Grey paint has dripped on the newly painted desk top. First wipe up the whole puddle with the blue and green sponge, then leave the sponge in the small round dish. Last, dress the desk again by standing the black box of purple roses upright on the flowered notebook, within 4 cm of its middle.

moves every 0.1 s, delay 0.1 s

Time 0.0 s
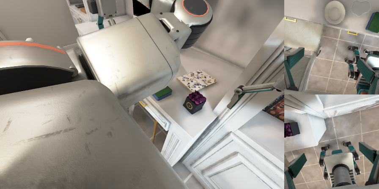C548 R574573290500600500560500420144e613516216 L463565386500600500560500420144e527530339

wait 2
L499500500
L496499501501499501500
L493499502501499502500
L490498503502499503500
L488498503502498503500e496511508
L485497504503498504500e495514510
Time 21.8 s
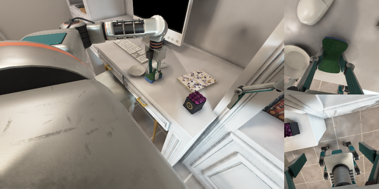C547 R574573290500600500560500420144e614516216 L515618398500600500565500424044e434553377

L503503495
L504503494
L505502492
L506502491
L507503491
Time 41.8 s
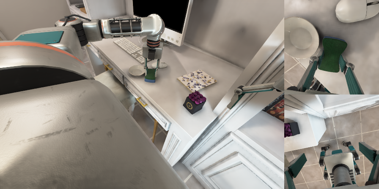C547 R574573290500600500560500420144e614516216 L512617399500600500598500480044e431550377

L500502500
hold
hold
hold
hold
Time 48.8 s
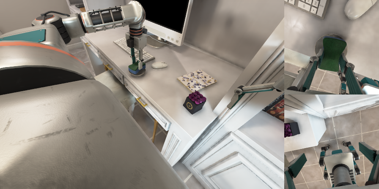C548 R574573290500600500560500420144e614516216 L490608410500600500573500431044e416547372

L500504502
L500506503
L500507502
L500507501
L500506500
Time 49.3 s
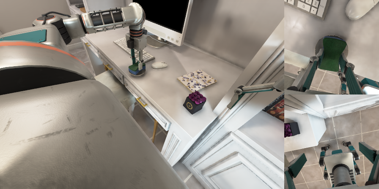C548 R574573290500600500560500420144e614516216 L490610410500600500573500431044e416547372

L500505500
L500504500
L500503500
L500500500
hold
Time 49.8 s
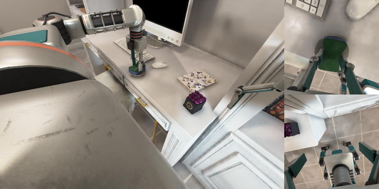C548 R574573290500600500560500420144e614516216 L490611410500600500573500431044e416548372

hold
hold
hold
hold
hold
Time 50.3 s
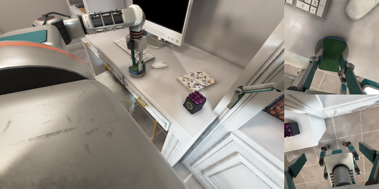C548 R574573290500600500560500420144e614516216 L490611410500600500573500431044e416548372

L500499500
L501498501501500499500
L502498501501500498500
L502498502502500498500
L503500503503500497500
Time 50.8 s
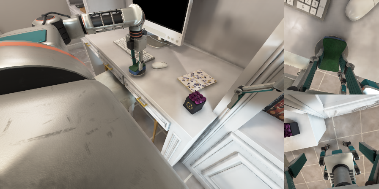C548 R574573290500600500560500420144e614516216 L491611411501600501573500431044e415548372

L503500504504500497500
L503501503504500496500
L502502502503500497500
L501503501502500498500
L501503501
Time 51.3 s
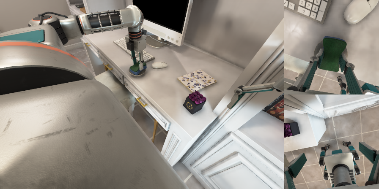C548 R574573290500600500560500420144e614516216 L492611412505600506573500431044e413547371

hold
L500502500
L500503500
L500503500
L500503500
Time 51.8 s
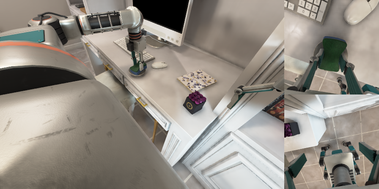C548 R574573290500600500560500420144e614516216 L492612412506600506573500431044e413547370

L500503500
hold
hold
hold
L500501500500500500521
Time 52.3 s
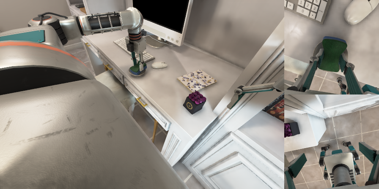C548 R574573290500600500560500420144e614516216 L492612412506600506573500431044e413547370

hold
hold
hold
hold
hold
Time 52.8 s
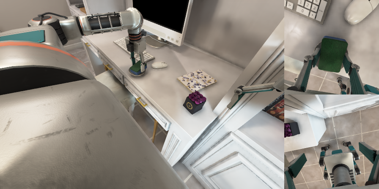C548 R574573290500600500560500420144e614516216 L492613412506600506573500431065e413547370

L500499500500500500520
hold
hold
hold
L500500500500500500504
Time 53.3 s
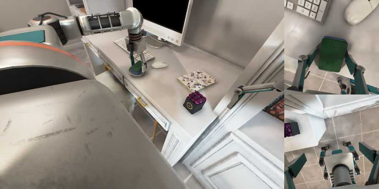C548 R574573290500600500560500420144e614516216 L492613412506600506573500431085e413547370

L500497500
L500493500500500500504
L499487500
L499483499500500500503
L498478499
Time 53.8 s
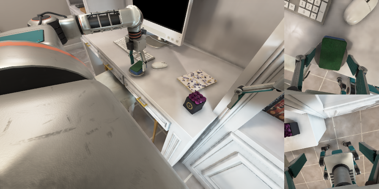C548 R574573290500600500560500420144e614516216 L492610412506600506573500431096e413547370

L499476499
L499474499
L499478499
L499485499
hold
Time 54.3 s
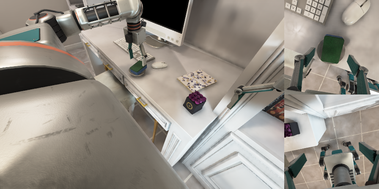C548 R574573290500600500560500420144e614516216 L491600411506600506573500431096e412546370

hold
hold
L500499500
L501497499500502500500
L501494498500503500500
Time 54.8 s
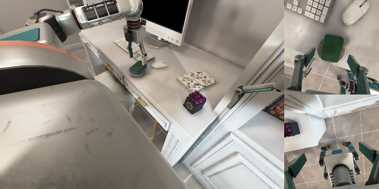C548 R574573290500600500560500420144e614516216 L491599411506600506573500431096e413546370

L502491497500505500500
L503488496500507500500
L504485494500508501500
L507483492500510501500
L509482489500511501500
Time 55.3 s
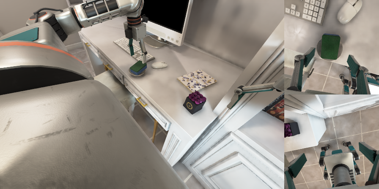C548 R574573290500600500560500420144e614516216 L492594409506600506566500425096e413545371

L513484486500513501500
L516487482500514501500
L520492479500516501500
L523495477500517501500
L525497475500518501500
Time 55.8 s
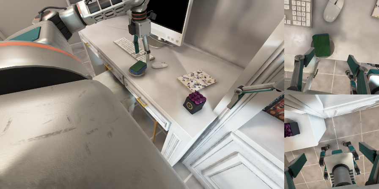C548 R574573290500600500560500420144e614516216 L499588403506600505550501413096e417545372

L526499473500518501500
L527499472499519501500
L528499471499520501500
L529498471500521501500
L530498470500521501500
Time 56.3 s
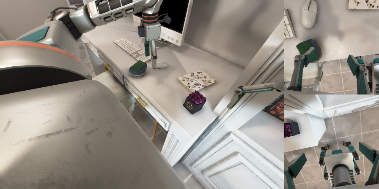C548 R574573290500600500560500420144e614516216 L510588391505600503524502403096e426545375

L531498470500522501500
L532499471500522501500
L533499470500522501500
L532499469500522501500
L532499468500522501500
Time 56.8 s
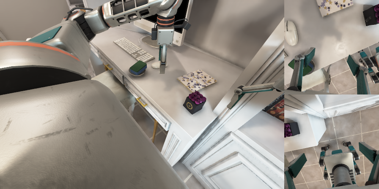C548 R574573290500600500560500420144e614516216 L523587379504600502492502400096e438546378

L531499468500522501500
L531499468500522501500
L531498469499522501500
L530498469499521501500
L528498471500521501500
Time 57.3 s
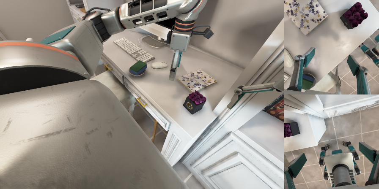C548 R574573290500600500560500420144e614516216 L537586365503600501460502408096e454546379

L527499472500520501500
L527500473500520500500
L527500474500519500500
L525501475500518500500
L524501476500516501500
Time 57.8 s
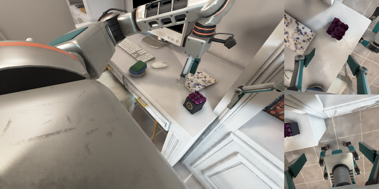C548 R574573290500600500560500420144e614516216 L549586354501600500435501424096e470547378

L522501478500515501500
L521503480500514500500
L518506483500513500500
L514509486500512500500
L511511488500511500500e512505495
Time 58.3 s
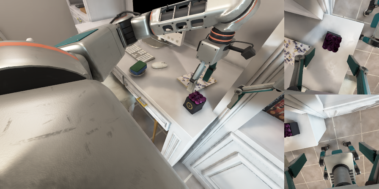C548 R574573290500600500560500420144e614516216 L557588345500600500420500440096e482548374

L507511491500509500500
L505510493500507500500
L502509495500505500500
L502507497
hold
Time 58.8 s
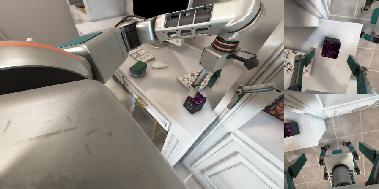C548 R575572288500600500559500419144e614514214 L561591340500600500413500450096e487549371

hold
hold
hold
L500502500
L500504501500500500497
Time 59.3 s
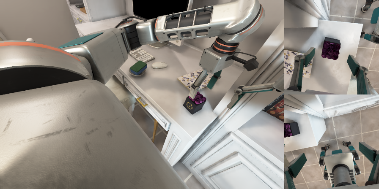C548 R574574290500600500560500420144e614516216 L561593341500600500413500450096e486551373

L499509501
L499514501
L500518500
L500521500
L501523500
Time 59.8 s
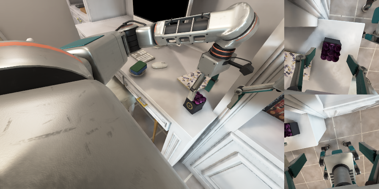C548 R575572288500600500559500419144e614514214 L561596340500600500413500451093e487553371

L500525500500500500496
L500525501
L500525501
L499522501
L499518501e497518498
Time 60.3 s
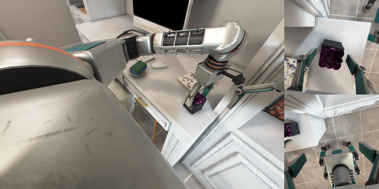C548 R574573290500600500560500420144e614516216 L560608342500600500413500450089e484562372

L499514501
L499510500
hold
hold
hold
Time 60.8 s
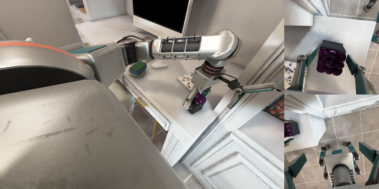C548 R574573290500600500560500420144e613515215 L560612342500600500413500450089e483567371

hold
L500500500500500500479
L500500500
hold
hold
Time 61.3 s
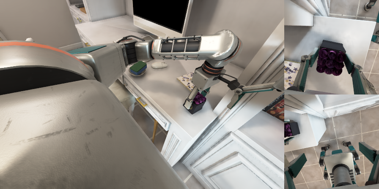C548 R574573290500600500560500420144e614516216 L560612342500600500413500450068e483567371

L500500500500500500486
hold
hold
hold
L500500500500500500494
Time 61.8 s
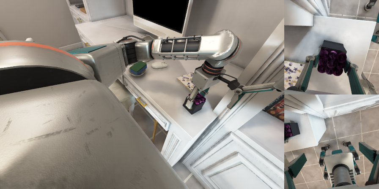C548 R574573290500600500560500420144e614516216 L560612342500600500413500450059e483567371

hold
hold
L500499500
L500497500
L500493500
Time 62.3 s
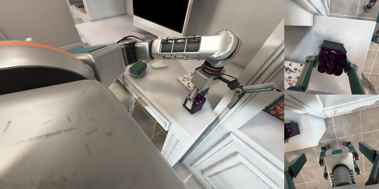C548 R574573290500600500560500420144e614515216 L560612342500600500413500450059e483567371

L500490500
L500486500
L500483502
L501480505
L501479510
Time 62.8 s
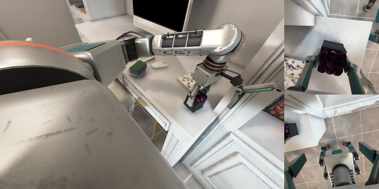C548 R574573290500600500560500420144e613515216 L560607342500600500413500450059e484563372

L502482516
L503487523
L504492528
L505495531
L506496532
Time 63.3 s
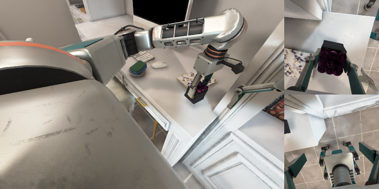C548 R574573290500600500560500420144e614516216 L561601351500600500413499450059e483558373

L507497533
L509499534e504505497
L511500534
L514500533
L516500533
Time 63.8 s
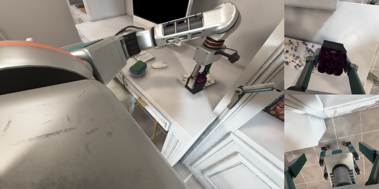C548 R574573290500600500560500420144e614516216 L565601365500600499413499450059e484559372

L518500532
L519500531
L519500529
L518501528
L517501527
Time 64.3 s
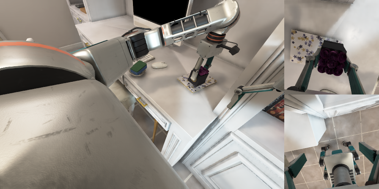C548 R574573290500600500560500420144e614516216 L572601378499600499413499450059e491559369

L516502525
L516503524
L515506522
L512510517
L508513511
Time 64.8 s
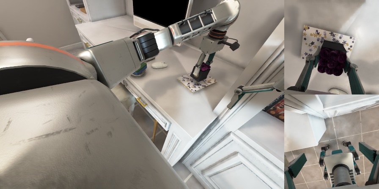C548 R574573290500600500560500420144e614516216 L579603389499600499413499450059e501558364

L504514506
L502513503
L500510501
L500507500
L500504500
